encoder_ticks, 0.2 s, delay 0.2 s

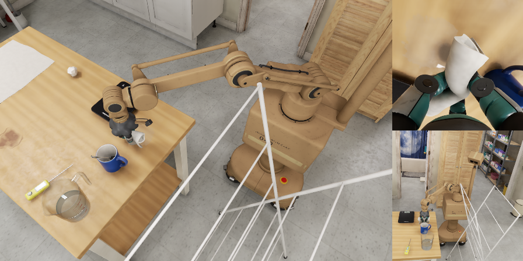R joints 40 66 95 0 90 -42, 614 -497 939, 0 0 -100, 100 2 0, 15, tips 0 -16 120, 16 9 123, -16 9 123. Torso joints 40. Camera 936 63 1855, -45 -32 -84, -57 82 0
2508,2796,3127,2047,3073,1575,15,0,-16,120,16,9,123,-16,9,123,40

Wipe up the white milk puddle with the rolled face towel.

2508,2796,3127,2047,3073,1575,0,0,-7,114,2,1,114,-3,2,113,40
